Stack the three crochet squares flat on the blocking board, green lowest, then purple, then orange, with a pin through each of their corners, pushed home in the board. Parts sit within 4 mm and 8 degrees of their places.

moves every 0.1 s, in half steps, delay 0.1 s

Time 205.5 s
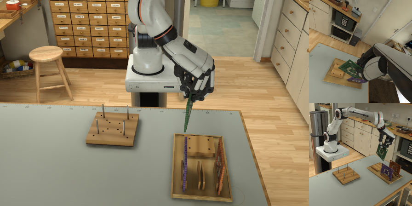C534 R525623442500600509595502470002t521554676i534577678m509577678r485561580l469559573e493568545

R447496510522528501500
R450496509521528500500
R450496512520528497500
R453498511519526499500
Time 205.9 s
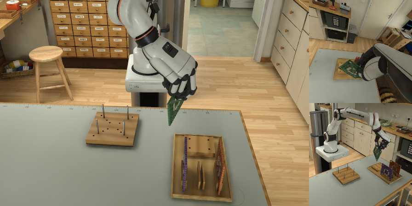C534 R514622445505597524586508450002t521554676i534577678m509577678r485561580l469559573e488569544

R468500508513516500500
hold
hold
hold
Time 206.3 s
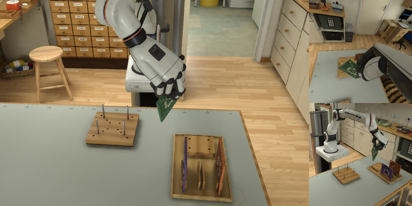C534 R509622446509595531581511443002t521554676i534577678m509577678r485561580l469559573e486570544

R479502509507512499500
R457506516517524498500
R450508521522528498500
R456512522522528498500
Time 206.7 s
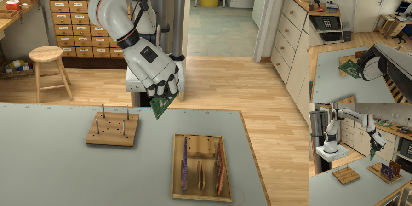C534 R504623449514592538574516435002t521554676i534577678m509577678r485561580l469559573e484569544

R459514521522526498500
R459514521522526498500
R462514520522526498500
R464514521522526498500
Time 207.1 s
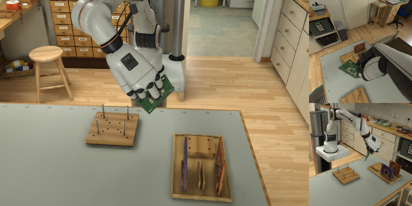C534 R496626454524584548560526424002t521554676i534577678m509577678r485561580l469559573e480569546

R463516523524524497500
R464516524524524497500
R464518524522526498500
R466516525522526498500
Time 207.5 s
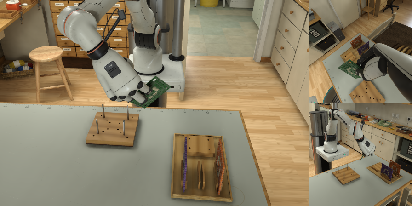C534 R488630459537574556545539420002t521554676i534577678m509577678r485561580l469559573e476569546

R466514525522526498500
R466514520522524498500
R466514520522524498500
R466514520522526498500
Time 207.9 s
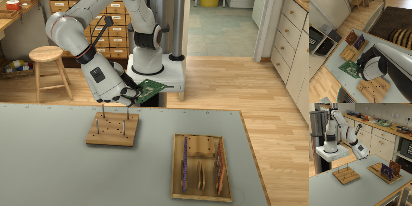C534 R482633464550563559530551420002t521554676i534577678m509577678r485561580l469559573e473568548

R466510520522526498500
R465510522522526498500
R466510520522526496500
R466510520522526496500
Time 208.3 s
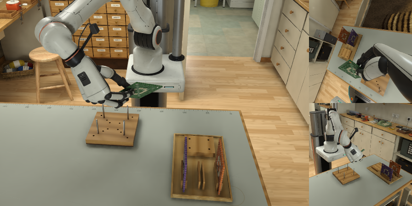C534 R475635468563552557515564425002t521554676i534577678m509577678r485561580l469559573e469568550

R467512519522526498500
R467514519522526498500
R466514520522524498500
R465516522522524498500
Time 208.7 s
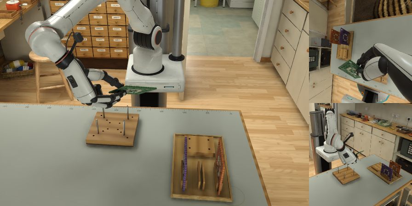C534 R468637471576542550502576435002t521554676i534577678m509577678r485561580l469559573e465569551

R465516522522526496500
R467516523522526496500
R469516524522524496500
R470516522522524496500
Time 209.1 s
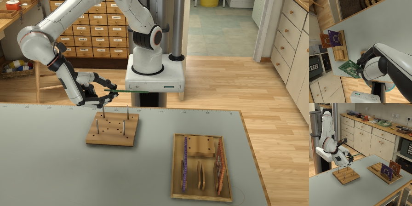C534 R461640475586531540492586450002t521554676i534577678m509577678r485561580l469559573e462569553

R470514522522524496500
R470514522522524496500
R471516525522524496500
R472518526522524496500
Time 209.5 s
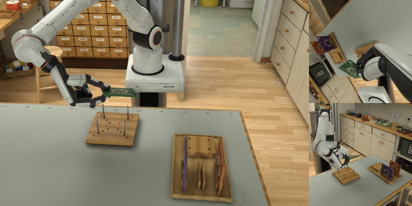C534 R455643479594522527487594467002t521554676i534577678m509577678r485561580l469559573e458570555

R472518526522524496500
R474518527523524494500
R478520529523522494500
R483528527523520494500
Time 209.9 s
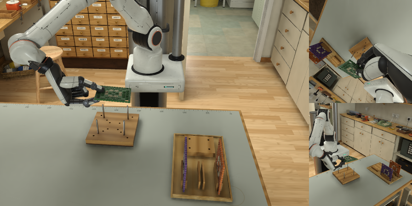C534 R449647484598515512486598487002t521554676i534577678m509577678r485561580l469559573e454570557

R491548525519516494500
R498564517514510494500
R501564507
R500552500499500502500
